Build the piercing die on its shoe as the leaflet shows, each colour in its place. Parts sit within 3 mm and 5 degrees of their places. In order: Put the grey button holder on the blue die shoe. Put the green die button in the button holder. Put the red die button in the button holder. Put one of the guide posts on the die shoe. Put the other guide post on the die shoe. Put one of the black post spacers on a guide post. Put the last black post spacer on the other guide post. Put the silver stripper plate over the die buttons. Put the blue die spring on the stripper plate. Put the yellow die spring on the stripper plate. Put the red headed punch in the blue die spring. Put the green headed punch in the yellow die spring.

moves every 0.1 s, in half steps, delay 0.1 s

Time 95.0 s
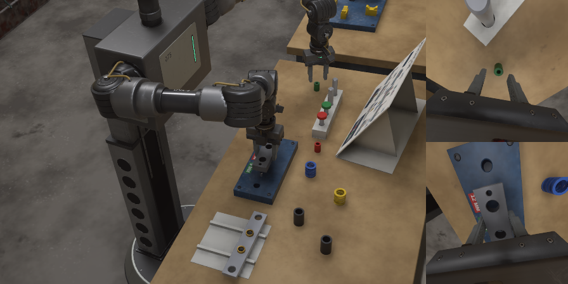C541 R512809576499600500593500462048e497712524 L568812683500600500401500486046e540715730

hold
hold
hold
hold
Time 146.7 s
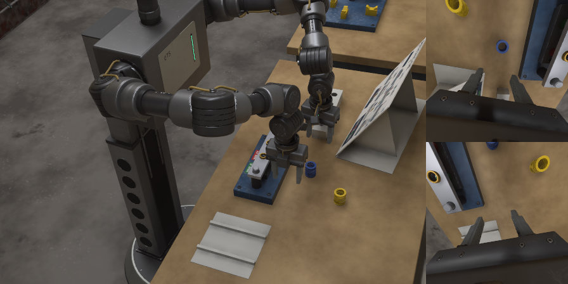C541 R527791530500600501592500462060e481697497 L554796577500600500415500553060e553702633

R510518473 L474560467
R504510491 L487550487
L495532497
hold
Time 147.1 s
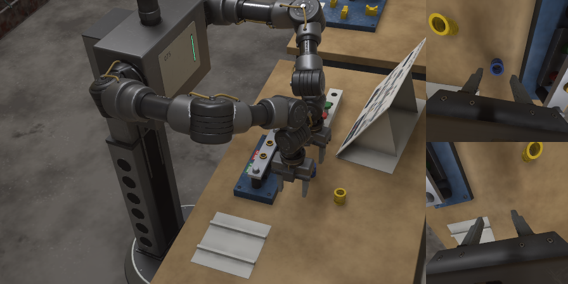C541 R529794522500600501592500462060e480699495 L548807569500600500415500553060e550711624

L500504500
hold
hold
L500522502
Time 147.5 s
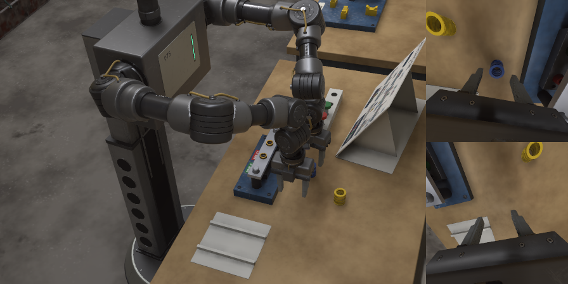C541 R529794523500600501592500462060e480699495 L548809569500600500415500553060e550713624

L500542502
L500554502e496532491
L501544498
L500526498
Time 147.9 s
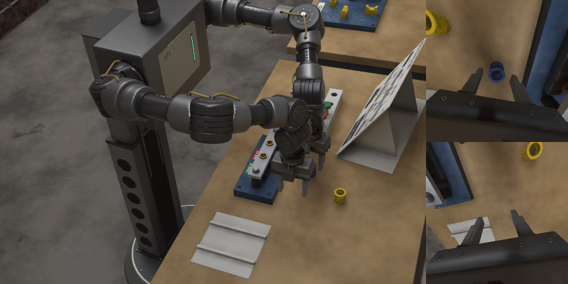C541 R529794523500600501592500462060e480699495 L548815569500600500415500553060e549717623

hold
L500500502500500500500
L500500502
hold
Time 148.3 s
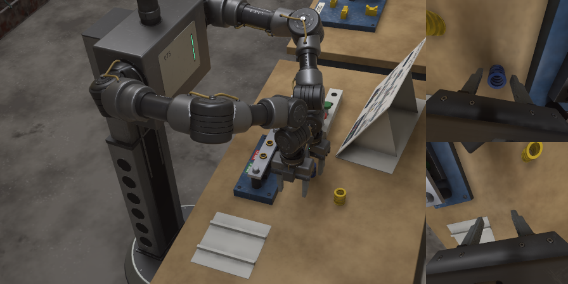C541 R529794523500600501592500462060e480699495 L548819569500600500415500553060e549719622

L500500500500500500460
L500500500500500500460
L498498500500500500460
L498498500500500500460
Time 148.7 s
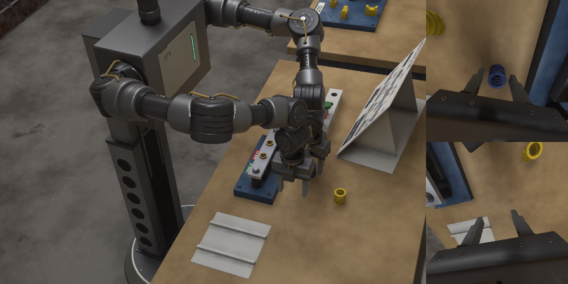C541 R529794523500600501592500462060e480699495 L548819569500600500416500553047e549719622

L500500500500500500465
hold
L500492500
L498476500
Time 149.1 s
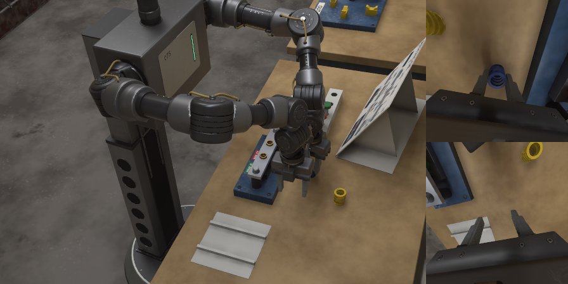C541 R529794523500600501592500462060e480699495 L548819569500600500415500553035e549719622

L495454503500496500500
L487436505500494500500
L472420513500492500500
L453412519500490500500
